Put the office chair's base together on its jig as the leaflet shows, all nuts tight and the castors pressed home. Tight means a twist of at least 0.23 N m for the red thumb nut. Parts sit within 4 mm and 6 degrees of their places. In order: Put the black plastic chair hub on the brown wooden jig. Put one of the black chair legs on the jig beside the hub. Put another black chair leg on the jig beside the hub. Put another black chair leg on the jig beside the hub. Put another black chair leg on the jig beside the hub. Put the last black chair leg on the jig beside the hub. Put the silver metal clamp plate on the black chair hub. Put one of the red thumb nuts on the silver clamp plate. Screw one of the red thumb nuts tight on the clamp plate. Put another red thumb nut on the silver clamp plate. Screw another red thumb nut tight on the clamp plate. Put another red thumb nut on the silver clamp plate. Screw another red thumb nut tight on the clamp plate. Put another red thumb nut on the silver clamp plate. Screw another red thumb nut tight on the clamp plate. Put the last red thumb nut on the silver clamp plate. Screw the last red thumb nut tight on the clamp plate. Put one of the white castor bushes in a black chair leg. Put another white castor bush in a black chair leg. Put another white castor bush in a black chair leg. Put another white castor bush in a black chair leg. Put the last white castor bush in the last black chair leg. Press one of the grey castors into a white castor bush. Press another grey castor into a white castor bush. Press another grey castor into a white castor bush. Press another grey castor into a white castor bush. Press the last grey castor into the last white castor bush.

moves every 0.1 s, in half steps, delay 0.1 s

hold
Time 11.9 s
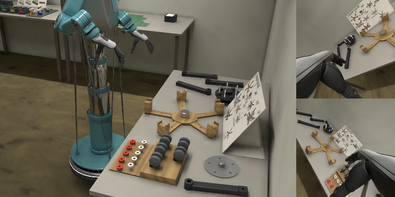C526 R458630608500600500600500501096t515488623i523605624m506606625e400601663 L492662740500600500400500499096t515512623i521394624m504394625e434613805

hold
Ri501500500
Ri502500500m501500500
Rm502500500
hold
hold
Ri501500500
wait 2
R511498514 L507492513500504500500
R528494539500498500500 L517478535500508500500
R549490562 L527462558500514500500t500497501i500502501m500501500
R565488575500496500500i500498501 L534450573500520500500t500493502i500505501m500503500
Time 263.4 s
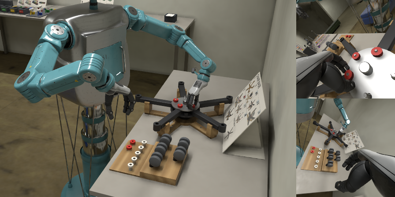C526 R478635503500600500577500564046t515516625i523577625m506577626e404616513 L563700642500600501553499585036t515479624i524428625m506428626e539626711

hold
L500500500500500498500
hold
L500500500500500500500
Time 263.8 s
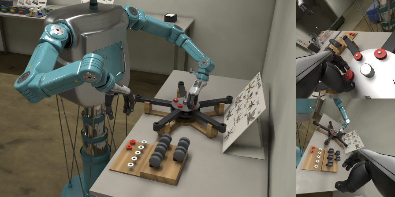C526 R478635503500600500577500564046t515516625i523577625m506577626e404616513 L563700642501600500550499587036t515479624i524428625m506428626e538626714

hold
hold
L498500498
L494500499t500499500i500502500m500503499
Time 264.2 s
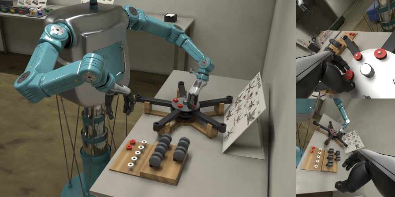C526 R478635503500600500577500564046t515516625i523577625m506577626e404616513 L563700642501600500550500587036t515479624i524428625m506428626e538626714

Lt500496500i500504500m500505499
Li500504500m500505500
Lt500496500i500504500m500504500
Lt500501500i500504500m500504500
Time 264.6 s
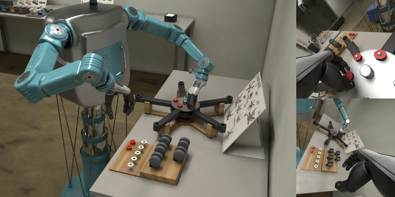C526 R478635503500600500577500564046t515516625i523577625m506577626e404616513 L562700642501600500550500587029t515476624i524432625m506432625e538626714

Li500504500m500504500
L500500498t500502500i500504500m500504500
Li500504500m500504500
Li500504500m500504500
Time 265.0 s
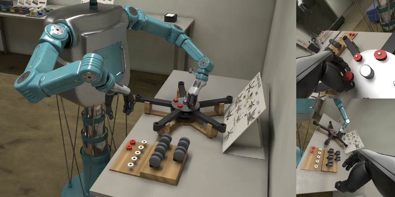C526 R478635503500600500577500564046t515516625i523577625m506577626e404616513 L562700642501600500550500587025t515477624i524436625m506437625e538626714

Li500505500m500504500
Li499500500m500505500
Lt501489498i499504498m500504498
Lt502479495i498509497m500508496
Lt502475493i498511496m499510494
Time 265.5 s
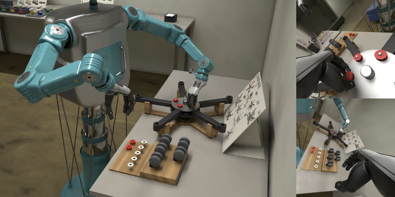C526 R478635503500600500577500564046t515516625i523577625m506577626e404616513 L562700642501600500550500587021t515476624i524439625m506441625e538626714

L500500500500502502500t502482495i499509497m499508496
L500500500500518502500t503480494i498511496m499510495
L500500500500536500500t503477493i498512496m500511495
L498500500500546500500t502479494i498511496m500510495
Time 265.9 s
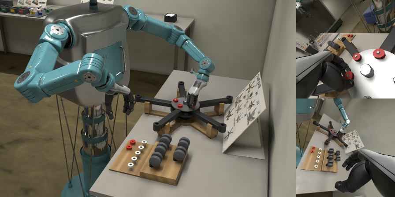C526 R478635503500600500577500564046t515516625i523577625m506577626e404616513 L562700642500600500554500584019t515474624i524439625m505441625e539627713

L498500500500546500500t500483496i499510497m500507497
L498500502500528500500t499480494i498512496m500507496e510496476
Lt497477493i498513495m500507496
L498500502502502500500t497475491i498515494m500508496
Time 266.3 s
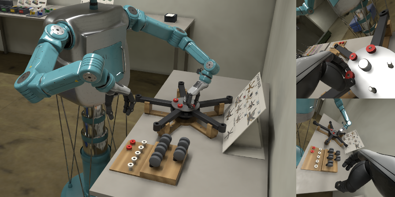C526 R478635503500600500577500564046t515516625i523577625m506577626e404615513 L562700641500600500576500565018t519473624i523438625m506443624e541628705

hold
Lt496476491
L496500503500506500500
L495500505500540500500
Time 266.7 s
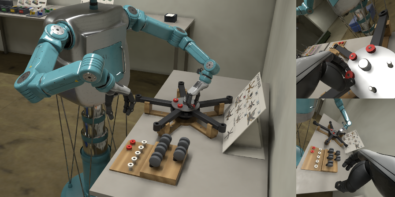C526 R478635503500600500577500564046t515516625i523577625m506577626e404615513 L562700641500600500576500565017t519473624i523438625m506443624e541627705

L493500507500568500500
L494500509500554500500t494476492m500507496
L496500509502524502500
L496500509
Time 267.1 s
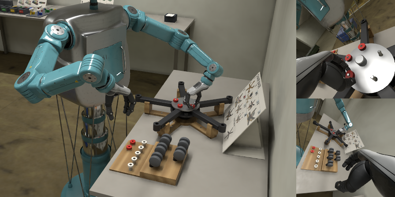C526 R479635503500600500577500564046t515516625i523577625m506577626e404615513 L562700641500600499593500537017t521473624i523437625m506445624e543628697

Lt491476491i498517494m500505497
L496500509502506500500
L494500511502528500500
L494500513502548500500t490476491i497516494
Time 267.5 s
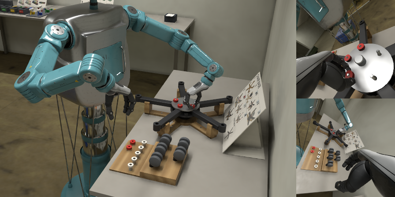C526 R479635503500600500577500564046t515516625i523577625m506577626e404615513 L562700641500600500595500532016t520472623i525438625m505444624e543628696

L496500513502540502500
hold
L496500513502506500500t489477491
hold
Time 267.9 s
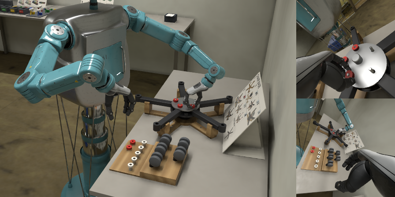C526 R479635503500600500577500564046t515516625i523577625m506577626e404615513 L562700642500600499599500512016t520472623i526438625m505445624e543628690

hold
L497500515502530500500t488477491
L499500515502552500500
L499500515504540501500
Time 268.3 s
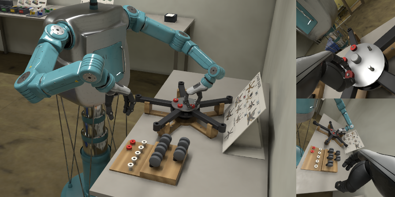C526 R478635503500600500577500564046t515516625i523577625m506577626e404615513 L562700642501600499600499499016t520472623i526438625m505445624e544628689

L499500515504518501500t486477491m501504498
hold
Lt500477492i495520493m500506498
L505498517t514483495i496516495m500508496
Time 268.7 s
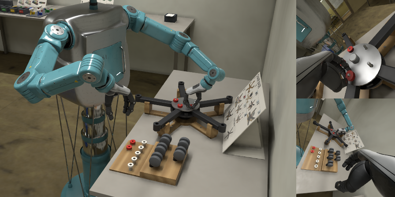C526 R478635503500600500577500564046t515516625i523577625m506577626e404615513 L561701641499600499599500487001t502461619i525440625m506448623e544628685

L507498513502500498500t512492499i497509497m500501498
L506498511t509505503i499496499m501488501
L506498511t507515504i501489500m500481502
Lt508517504i500488500m501480503
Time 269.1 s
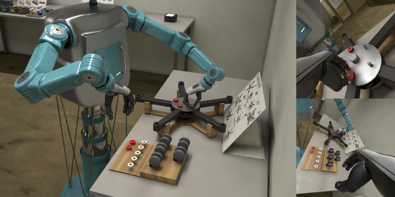C526 R478635503500600500577500564046t515516625i523577625m506577626e404615513 L561700641500600500599500486008t504463620i524438625m506443623e544628685

Lt511516503i499490500
Lt512510502i499496500m500495500
Lt505502501i499500500m500499500
Lt501498500
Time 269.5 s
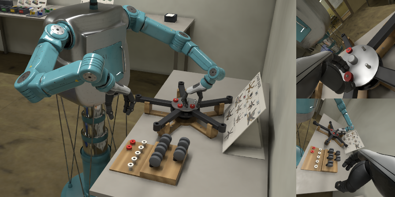C526 R478635503500600500577500564046t515516625i523577625m506577626e404615513 L561700643500600500599500486040t517482625i524427625m506427625e544628686

Lt498497500
hold
Lt499499500
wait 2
L497474496e508484511
L488450490500496500500e510476520
